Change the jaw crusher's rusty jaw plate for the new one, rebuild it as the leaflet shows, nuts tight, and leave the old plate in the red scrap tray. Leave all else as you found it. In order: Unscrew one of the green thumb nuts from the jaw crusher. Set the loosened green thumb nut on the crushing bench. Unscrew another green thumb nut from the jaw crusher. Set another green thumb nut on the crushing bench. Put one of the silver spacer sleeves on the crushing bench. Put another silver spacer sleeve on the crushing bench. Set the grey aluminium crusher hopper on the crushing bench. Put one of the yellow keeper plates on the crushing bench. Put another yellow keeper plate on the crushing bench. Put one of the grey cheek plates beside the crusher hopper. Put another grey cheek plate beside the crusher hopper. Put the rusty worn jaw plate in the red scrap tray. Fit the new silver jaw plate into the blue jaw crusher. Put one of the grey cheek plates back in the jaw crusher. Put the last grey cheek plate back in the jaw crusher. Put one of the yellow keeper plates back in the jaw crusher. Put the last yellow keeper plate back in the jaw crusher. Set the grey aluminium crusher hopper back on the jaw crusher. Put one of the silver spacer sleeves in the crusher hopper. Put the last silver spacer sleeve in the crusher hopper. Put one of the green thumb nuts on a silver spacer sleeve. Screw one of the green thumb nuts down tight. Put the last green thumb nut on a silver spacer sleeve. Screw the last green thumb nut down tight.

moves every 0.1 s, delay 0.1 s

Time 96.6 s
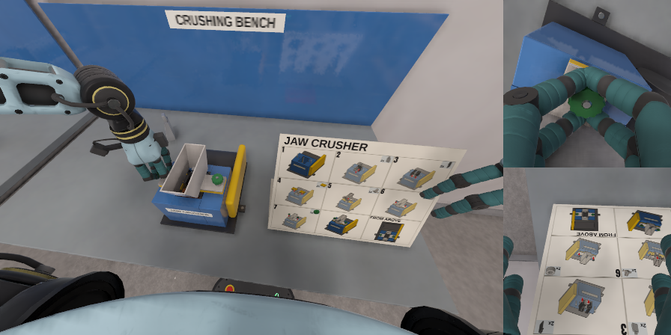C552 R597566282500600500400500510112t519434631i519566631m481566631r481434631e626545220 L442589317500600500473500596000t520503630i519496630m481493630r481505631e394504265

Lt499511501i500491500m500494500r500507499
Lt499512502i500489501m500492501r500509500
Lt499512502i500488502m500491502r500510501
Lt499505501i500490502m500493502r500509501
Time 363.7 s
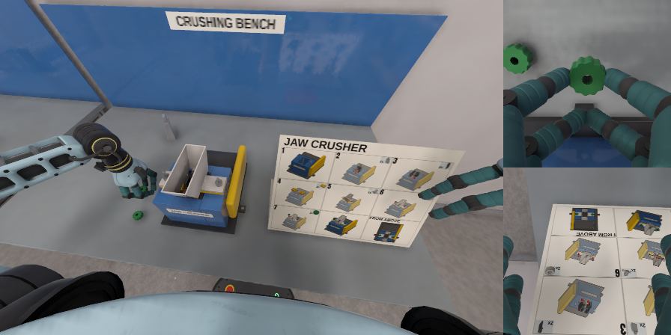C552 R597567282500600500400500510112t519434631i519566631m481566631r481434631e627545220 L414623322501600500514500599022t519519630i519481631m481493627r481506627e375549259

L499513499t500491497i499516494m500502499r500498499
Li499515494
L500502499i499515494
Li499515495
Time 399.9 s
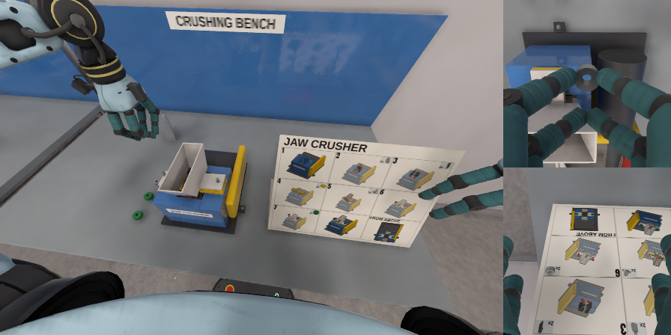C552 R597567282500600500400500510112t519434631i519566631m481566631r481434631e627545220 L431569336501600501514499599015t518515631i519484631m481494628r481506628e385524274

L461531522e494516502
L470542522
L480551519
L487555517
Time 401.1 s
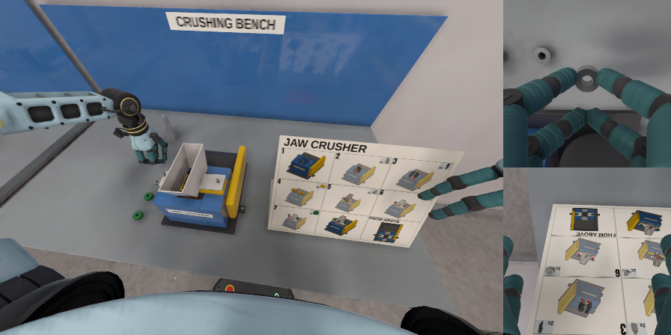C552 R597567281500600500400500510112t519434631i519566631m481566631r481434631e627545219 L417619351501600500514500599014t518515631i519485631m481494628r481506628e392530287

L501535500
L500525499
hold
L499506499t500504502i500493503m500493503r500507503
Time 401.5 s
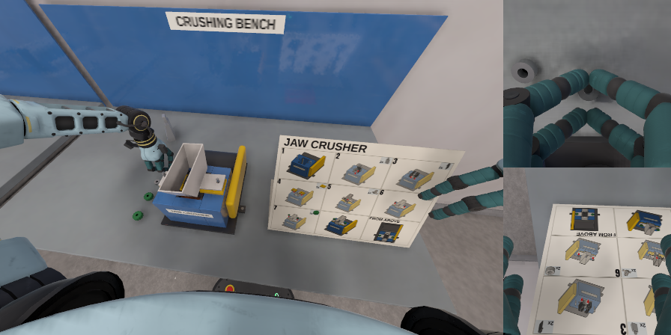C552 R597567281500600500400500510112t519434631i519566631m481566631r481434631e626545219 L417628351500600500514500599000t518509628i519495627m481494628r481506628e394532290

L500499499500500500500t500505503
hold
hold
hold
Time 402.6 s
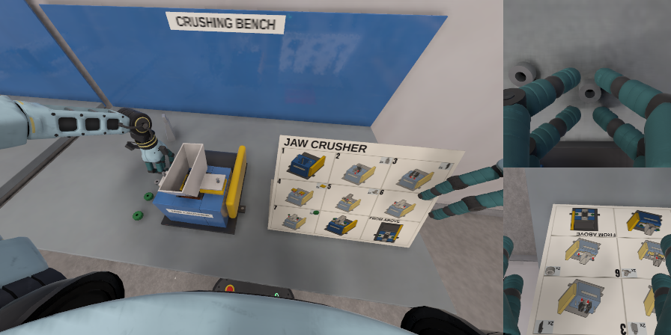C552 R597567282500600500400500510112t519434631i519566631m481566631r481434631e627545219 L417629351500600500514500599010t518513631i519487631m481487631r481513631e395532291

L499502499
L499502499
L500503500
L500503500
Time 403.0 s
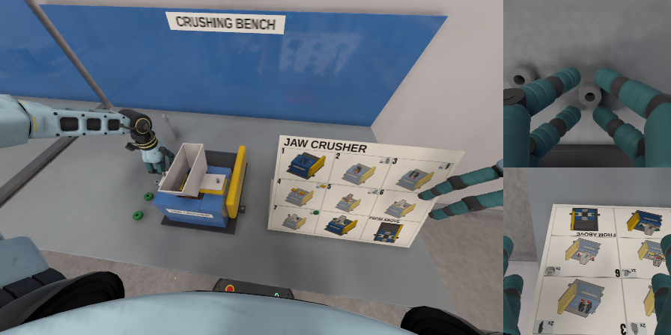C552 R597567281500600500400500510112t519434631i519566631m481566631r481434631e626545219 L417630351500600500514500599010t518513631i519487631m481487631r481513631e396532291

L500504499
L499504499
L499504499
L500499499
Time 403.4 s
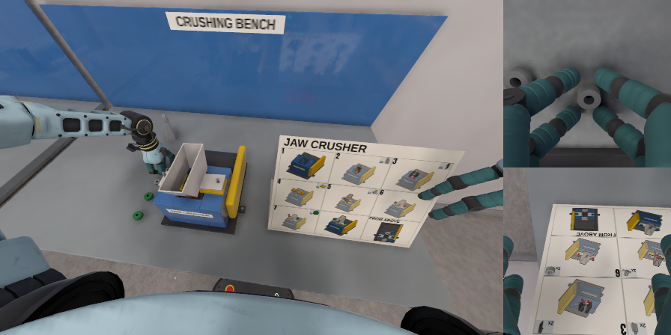C552 R597567282500600500400500510112t519434631i519566631m481566631r481434631e626545219 L417631352500600501514499599010t518513631i519487631m481487631r481513631e396532292

hold
hold
hold
hold
hold
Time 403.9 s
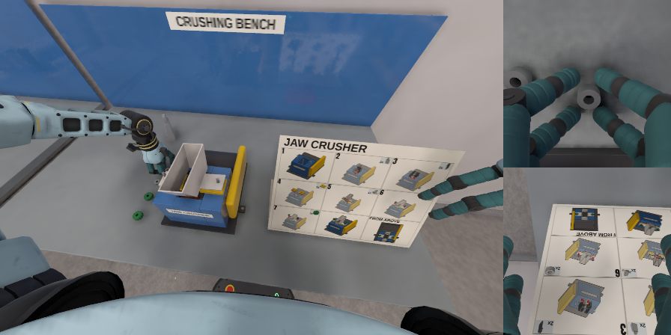C552 R597567281500600500400500510112t519434631i519566631m481566631r481434631e626545219 L417631351500600500514500599011t518513631i519487631m481487631r481513631e396532292

L499492499
L499484500
L500477500
L501475499
L501481499
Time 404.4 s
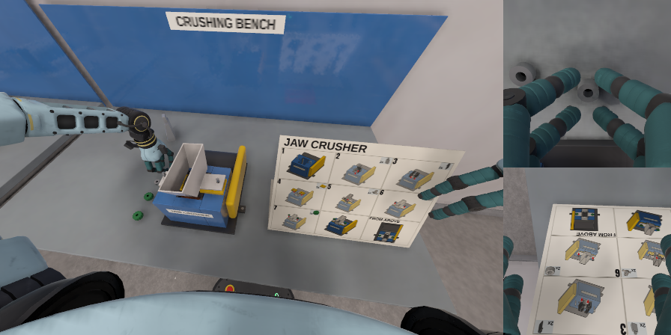C552 R597567281500600500400500510112t519434631i519566631m481566631r481434631e627545219 L417626351500600501514499599011t518513631i519487631m481487631r481513631e395529290

hold
L500496499
hold
hold
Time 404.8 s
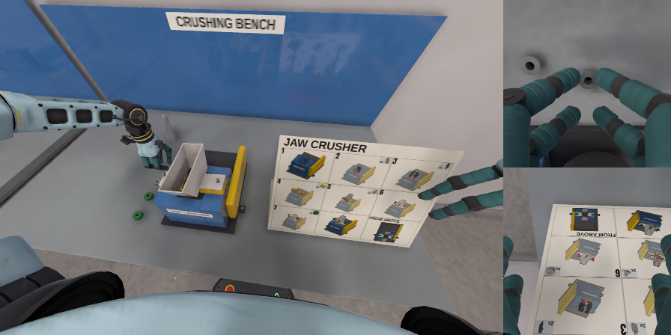C552 R597567281500600500400500510112t519434631i519566631m481566631r481434631e626545219 L417622351500600500514500599011t518513631i519487631m481487631r481513631e395528289

hold
hold
hold
L501499499
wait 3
L500493498500502500500t500506500i500494500m500494500r500506500
L500485498500505500500t500518500i500482500m500482500r500518500
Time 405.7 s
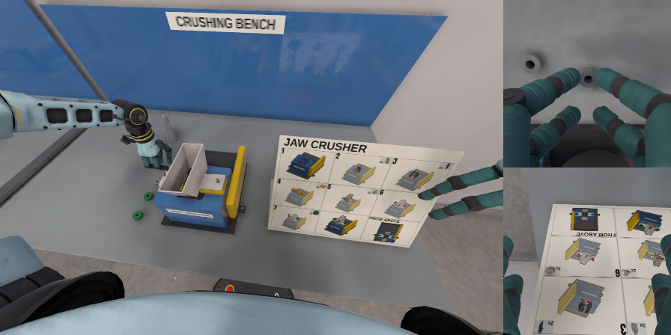C552 R597567281500600500400500510112t519434631i519566631m481566631r481434631e626545219 L417622351500600500514500599011t518514631i519487631m481487631r481513631e395528289

L501475497500509500500t500529500i500471500m500471500r500529500
L501466496500513500500t500530500i500469500m500469500r500531500
L501459494500515500500
L502454493500517500500t500510499
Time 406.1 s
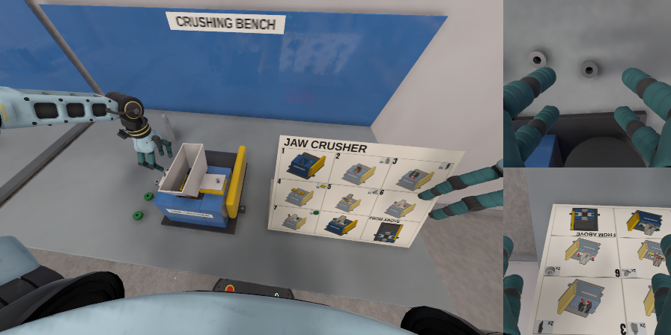C552 R597567281500600500400500510112t519434631i519566631m481566631r481434631e626545219 L418614351500600501525499597070t518544632i519459632m481459632r481541632e393524285

L502451494500518500500
L502449494499518500500
L504450493499519500500e496491488
L506453491499519500500i500499500r500501500
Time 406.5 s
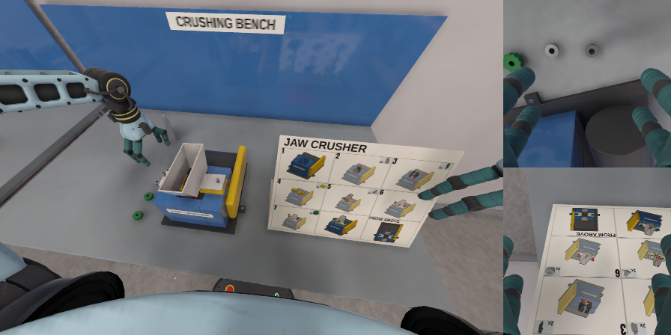C552 R597567282500600500400500510112t519434631i519566631m481566631r481434631e627545219 L418597349501600501544499590083t518550631i519451631m481451631r481549631e391520280

L508461489499520501500
L509468487499521501500
L511473486500521500500
L512476486500521500500
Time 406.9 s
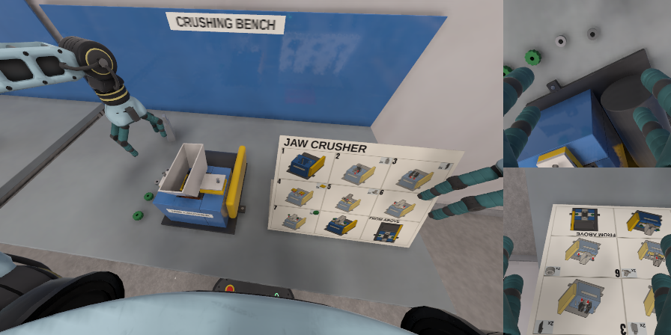C552 R597567282500600500400500510112t519434631i519566631m481566631r481434631e626545219 L421585345500600501564500577084t518550631i519450631m481451631r481550631e389518276

L513478485500521500500
L515480483499521500500
L516481482499521500500
L517482481499521500500
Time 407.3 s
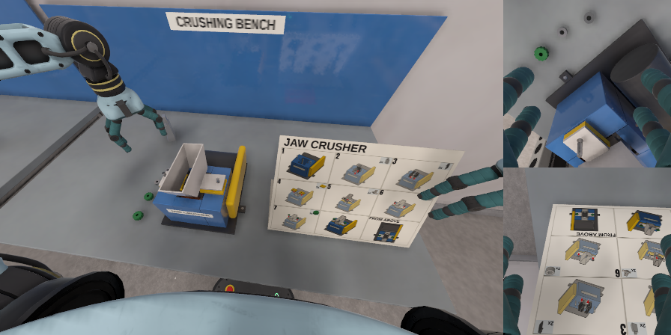C552 R597567282500600500400500510112t519434631i519566631m481566631r481434631e627545219 L426577340500600501581500559084t518550631i519450631m481451631r481550631e389517273

L518482481500521500500
L518483482500521500500
L519485482499521500500
L520487481499521499500
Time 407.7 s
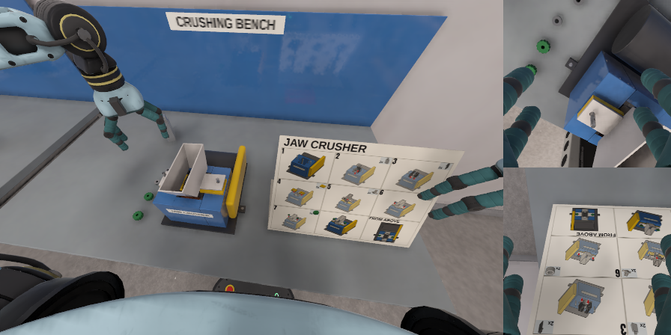C552 R597567282500600500400500510112t519434631i519566631m481566631r481434631e626545220 L432572335500600501593500538084t518550631i519450631m481451631r481550631e388515271

L523488479499521499500
L527490477500520498500
L532493474500519497500e501499500
L536497473500518496500
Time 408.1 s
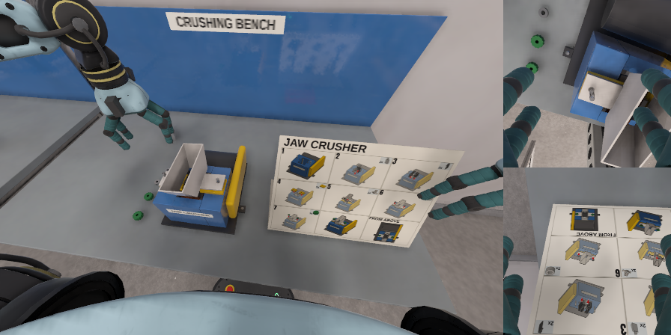C552 R597567282500600500400500510112t519434631i519566631m481566631r481434631e626545220 L440568328501600500599499514084t518550631i519450631m481451631r481550631e389514270

L538501472500518496500
L538505472499517495500
L534514476499514496500
L529523482499511496500
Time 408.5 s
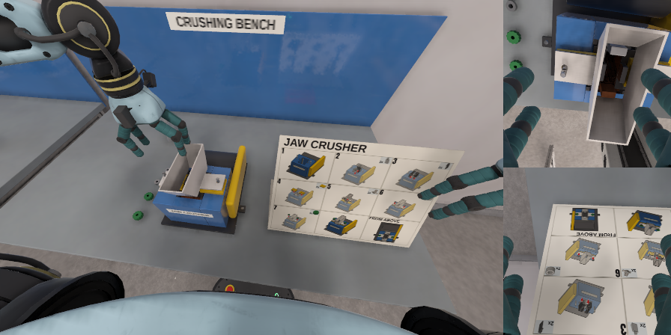C552 R597567282500600500400500510112t519434631i519566631m481566631r481434631e626545220 L452568319505600500600495494084t518550631i519450631m481451631r481550631e390512271

L519531488
L510533493500503498500
L504529496
L502522497
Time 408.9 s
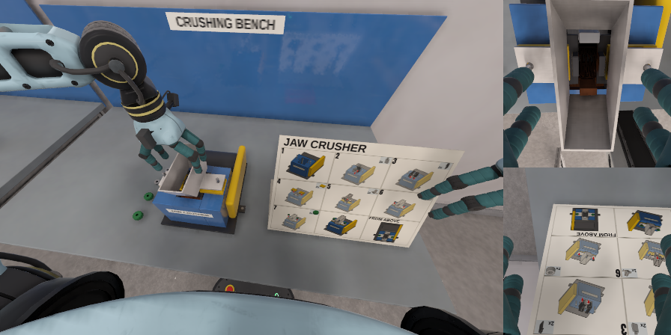C552 R597567282500600500400500510112t519434631i519566631m481566631r481434631e626545220 L459578315507600499599493486084t518550631i519450631m481451631r481550631e392513274

L501513498
hold
hold
hold
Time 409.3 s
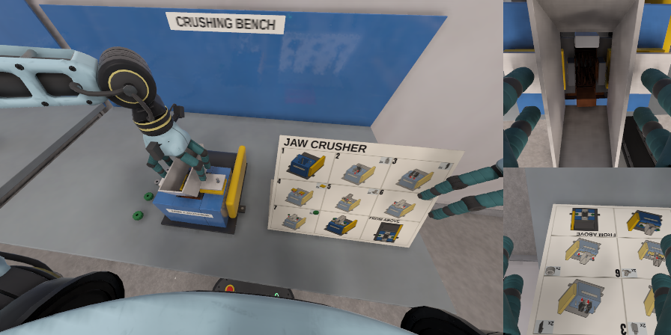C552 R597567282500600500400500510112t519434631i519566631m481566631r481434631e626545220 L459583315507600499599493486084t518550631i519450631m481451631r481550631e392514275

hold
L498499499t500488500i500512500m500512500r500488500
hold
Lt500488500i500512500m500512500r500488500
Lt500490500i500511500m500511500r500489500
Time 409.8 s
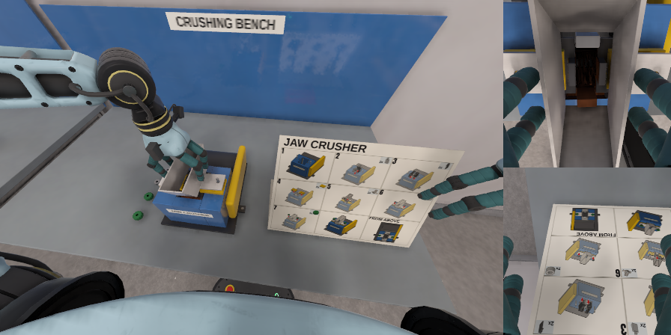C552 R597567282500600500400500510112t519434631i519566631m481566631r481434631e626545220 L459582315507600499599493486065t518540631i519459631m481460631r481541631e391514275

Lt500494499i500509499m500509499r500491499
Lt500487498i500520497m500520497r500480497
Lt500479495i500531491m500531491r500469491
Lt500478495i500533490m500533490r500467490
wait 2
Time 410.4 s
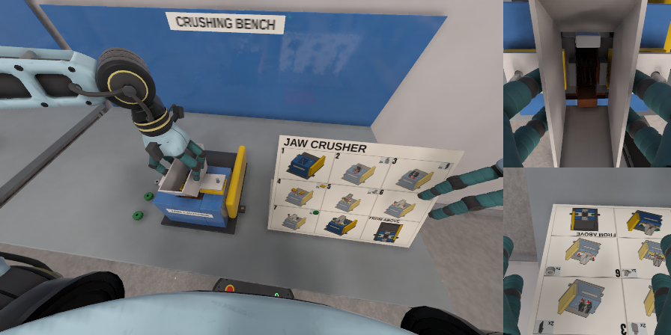C552 R597567282500600500400500510112t519434631i519566631m481566631r481434631e626545220 L459583315507600499599493486052t518534630i519466631m481466631r481534631e391514275

hold
L499498499
L500497499500500502500
L501495500501500503500
L502495499501500505500
L502494499501500504500
L501494499501500504500
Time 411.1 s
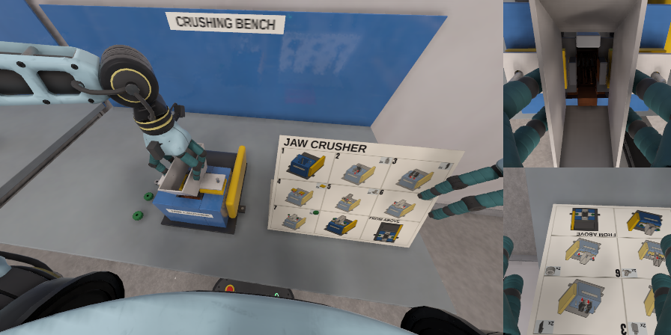C552 R597567282500600500400500510112t519434631i519566631m481566631r481434631e626545220 L459582315503600499599497486052t518534630i519466631m481466631r481534631e394511276

L500493499
L499492499
L499492499
L498492499
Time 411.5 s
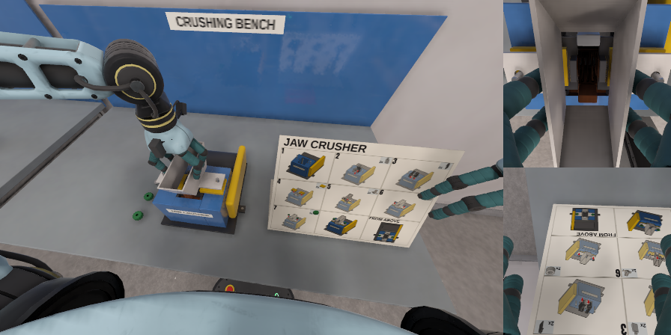C552 R597567282500600500400500510112t519434631i519566631m481566631r481434631e626545220 L459580315501600500599499486052t518534630i519466631m481466631r481534631e395510275

L498491499
L498491499
L498491499
L498492499
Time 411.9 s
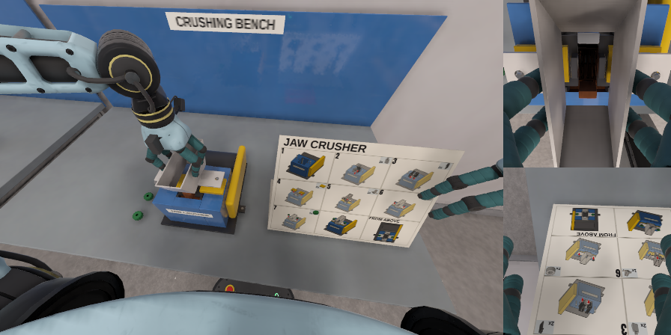C552 R597567282500600500400500510112t519434631i519566631m481566631r481434631e626545220 L459577315501600500599499486052t518534630i519466631m481466631r481534631e395509275

L499492500
L499492500
L499492500500500501500
L499491499e500500501
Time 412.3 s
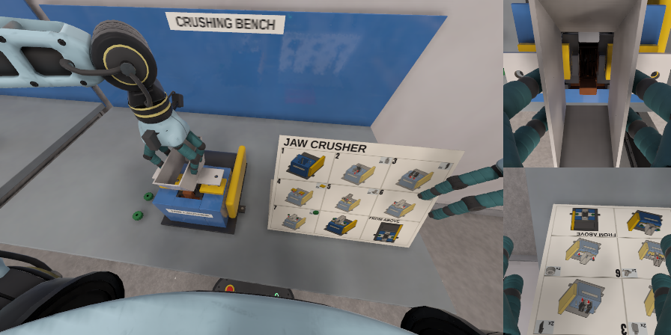C552 R597567282500600500400500510112t519434631i519566631m481566631r481434631e626545220 L459575315501600500599499486052t518534630i519466631m481466631r481534631e395509274

L499493498
L499494498
hold
hold
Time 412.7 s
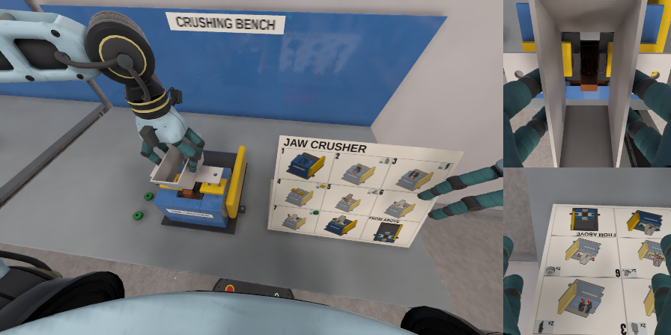C552 R597567282500600500400500510112t519434631i519566631m481566631r481434631e626545219 L459573315500600500599500486052t518534630i519466631m481466631r481534631e395509274

L500499499
hold
L499499499
L493498500
L486498501
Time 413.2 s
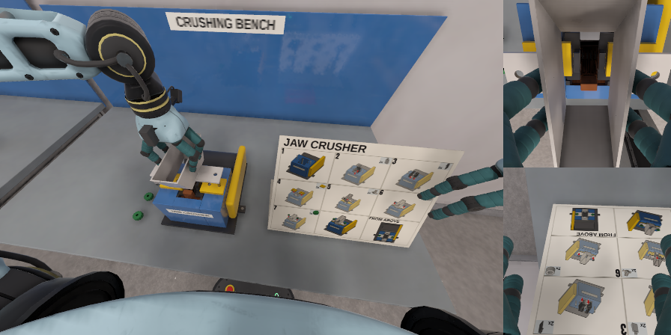C552 R597567282500600500400500510112t519434631i519566631m481566631r481434631e626545219 L459573315500600500599500486052t518534630i519466631m481466631r481534631e394509274

L475497502
L466497504
L459497505
L455496507
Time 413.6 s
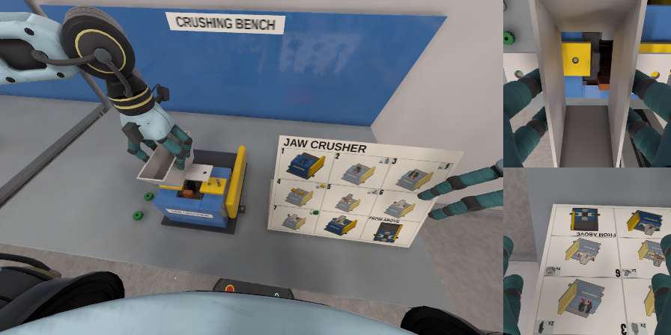C552 R597567282500600500400500510112t519434631i519566631m481566631r481434631e626545219 L449572317501600500599499486052t518534630i519466631m481466631r481534631e388515270

L453496507
L451496506
L450496506
L451496506
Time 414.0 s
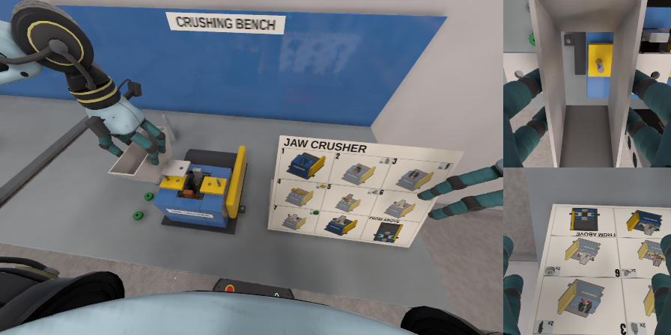C552 R597567282500600500400500510112t519434631i519566631m481566631r481434631e626545219 L433571319501600500599499486052t518534630i519466631m481466631r481534631e381524264

L452497507
L454499508
L454502508
L454505509
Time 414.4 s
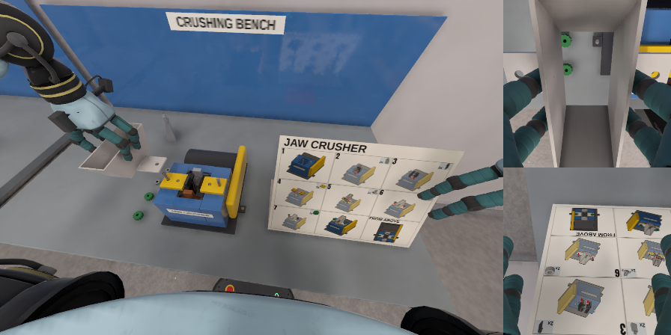C552 R597567282500600500400500510112t519434631i519566631m481566631r481434631e627545219 L418571322501600500599499486052t518534630i519466631m481466631r481534631e377533260

L454510509
L455514510
L457518512
L459520515
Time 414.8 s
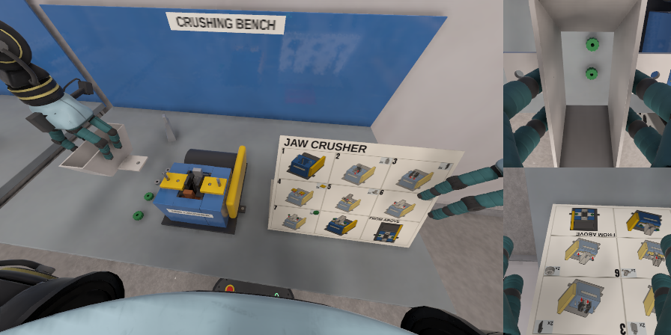C552 R597567282500600500400500510112t519434631i519566631m481566631r481434631e627545219 L403575326501600500599499486052t518534630i519466631m481466631r481534631e375541258

L462525516
L464528516
L465530516
L466529515e501500505
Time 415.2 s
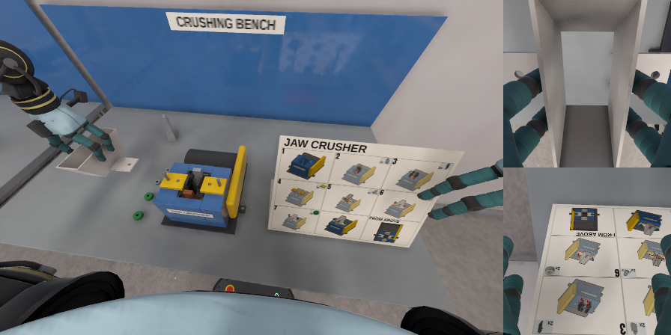C552 R597567282500600500400500510112t519434631i519566631m481566631r481434631e627545219 L391585332501600499599499486052t518534630i519466631m481466631r481534631e375543258

L466529515
L467530516
L471533515
L477537512
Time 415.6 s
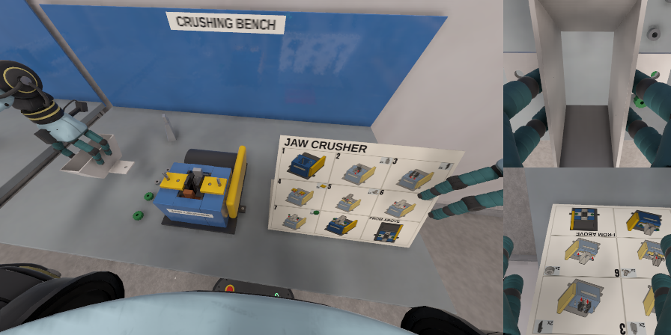C552 R597567282500600500400500510112t519434631i519566631m481566631r481434631e627545219 L380595337501600499599499486052t518534630i519466631m481466631r481534631e376540261

L485540509
L491542505
L495540502
L496536500
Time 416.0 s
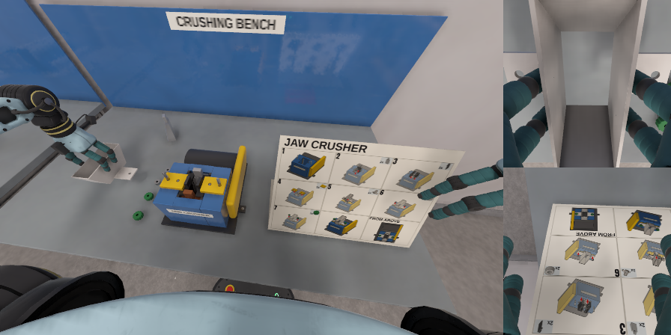C552 R597567282500600500400500510112t519434631i519566631m481566631r481434631e627545219 L376609340501600499599499486052t518534630i519466631m481466631r481534631e377539265

L498528499
L499520500
L500511500
hold
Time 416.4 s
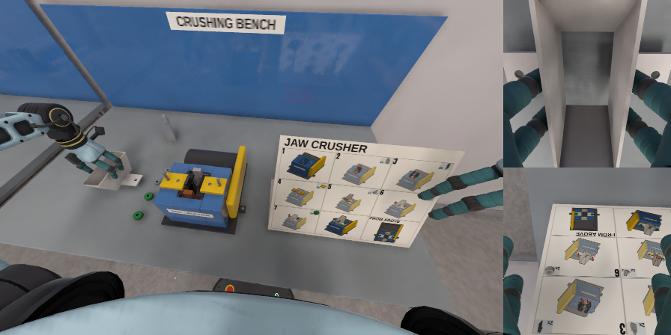C552 R597567282500600500400500510112t519434631i519566631m481566631r481434631e627545219 L375618340500600499599500486052t518534630i519466631m481466631r481534631e378539267

hold
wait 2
L500499499
L501500498
L501501498
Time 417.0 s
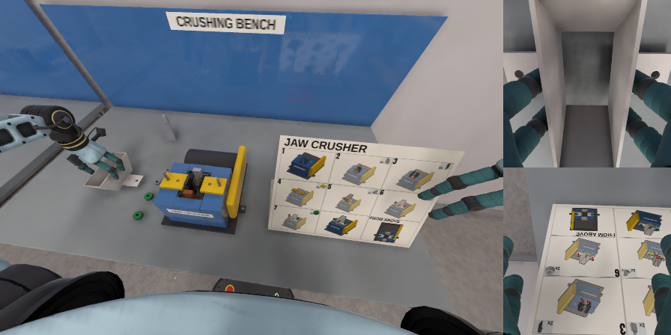C552 R597567282500600500400500510112t519434631i519566631m481566631r481434631e627545219 L375619340500600500599500486052t518534630i519466631m481466631r481534631e378540267

L501501498
L500502498
hold
L500502499
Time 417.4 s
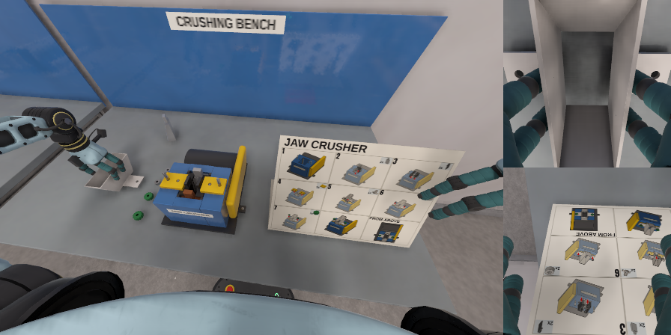C552 R597567282500600500400500510112t519434631i519566631m481566631r481434631e627545219 L375620340500600500599500486052t518534630i519466631m481466631r481534631e378540267

L500502499
L501501499
L501501499
L501501499
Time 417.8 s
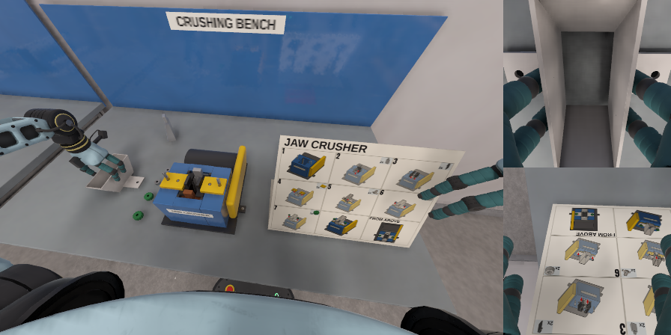C552 R597567282500600500400500510112t519434631i519566631m481566631r481434631e627545219 L375621340500600500599500486052t518534630i519466631m481466631r481534631e378540268

L501501499
L501501499
L500502499
L500502499
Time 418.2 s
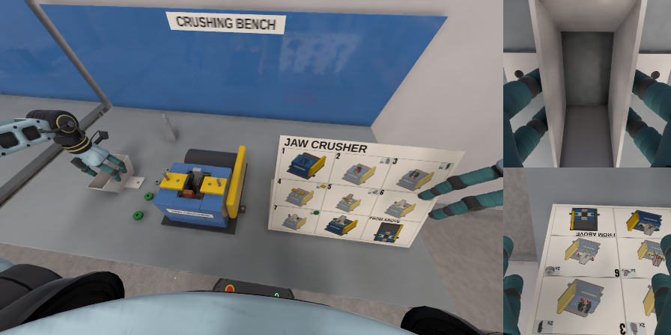C552 R597567282500600500400500510112t519434631i519566631m481566631r481434631e627545219 L375622340500600500599500486052t518534630i519466631m481466631r481534631e378540268

L500503499
L500498499
hold
hold
